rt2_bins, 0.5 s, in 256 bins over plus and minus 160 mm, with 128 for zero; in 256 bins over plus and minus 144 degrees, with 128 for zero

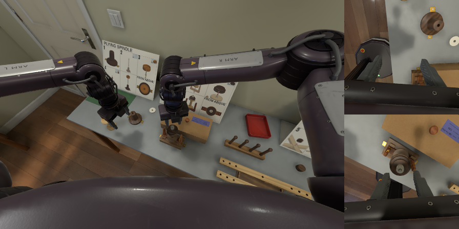R 422 16 217, 0 0 -100, 26 -97 0, 44. L 425 254 217, 0 0 -100, 89 -46 0, 74. Base. Head 3 57. Camera 129 6 750, 53 3 -85, 5 -100 0

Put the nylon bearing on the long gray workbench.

0 128 128 120 128 128 128 152 128 128 128 128 128 128 83 128 128 128 128 128
